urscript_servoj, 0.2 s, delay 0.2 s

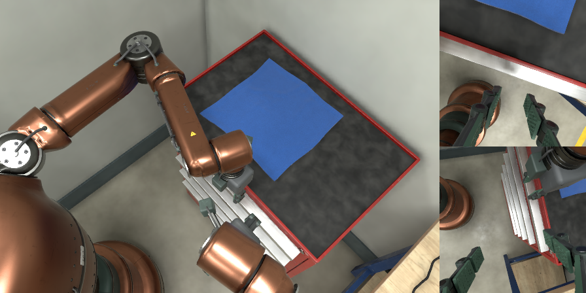R joints 116 37 -86 73 -58 79 -79, 553 96 384, 3 25 -97, 67 72 20, 103. L joints 71 70 -53 119 94 -97 -66, 546 265 219, 1 0 -100, 76 -65 1, 42. Torso joints 393. Camera 539 -53 1177, -3 43 -90, 100 7 0
servoj([2.0178, 0.6452, -1.4963, 1.2763, -1.0041, 1.3777, -1.3798]) # right
rq_move(65) # right
servoj([1.2336, 1.2132, -0.9237, 2.0705, 1.6376, -1.6945, -1.1539]) # left
rq_move(177) # left
set_torso([0.393])

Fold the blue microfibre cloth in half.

servoj([1.9852, 0.5817, -1.5675, 1.3041, -1.0699, 1.0621, -0.8142]) # right
rq_move(88) # right
servoj([1.1191, 1.4574, -0.8732, 2.1460, 1.6785, -1.6037, -1.0712]) # left
set_torso([0.398])
